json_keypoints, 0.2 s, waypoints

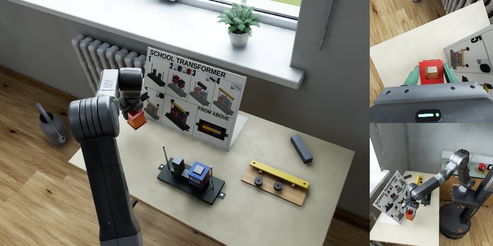R 556 454 125, 6 30 -95, 98 -20 -1, 58. Base. Camera 11 -308 1110, 47 43 -77, 58 -81 -10
{"arm": {"points": [549.8, 418.0, 239.1, 518.3, 461.8, 125.1, 594.6, 446.5, 124.7]}, "base": [0.0, 0.0, 0.000]}

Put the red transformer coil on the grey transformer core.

{"arm": {"points": [543.8, 409.8, 262.1, 522.7, 455.7, 148.1, 587.0, 434.9, 147.8]}, "base": [0.0, -0.1, 0.000]}
